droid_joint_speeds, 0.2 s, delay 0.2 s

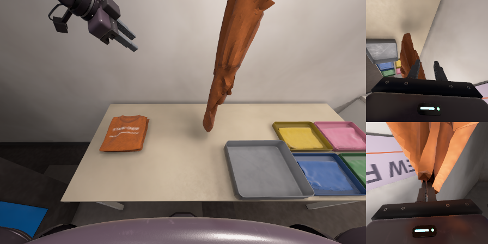R joints 136 36 -82 47 -48 30 95, 659 -193 1046, 74 67 -1, -67 74 0, 3. L joints 142 47 -114 93 -59 29 -113, 596 162 691, 50 -43 -75, 86 25 44, 36. Torso joints 935. Base. Head 0 50. Camera 134 0 847, 64 0 -77, 0 -100 0

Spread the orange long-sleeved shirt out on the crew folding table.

[0.00, 0.00, 0.00, 0.00, 0.00, 0.00, 0.00, 0.96, 0.00, 0.00, 0.00, 0.00, 0.00, 0.00, 0.00, 0.68, 0.000, 0.000, 0.000, 0.00, 0.00, 0.00]
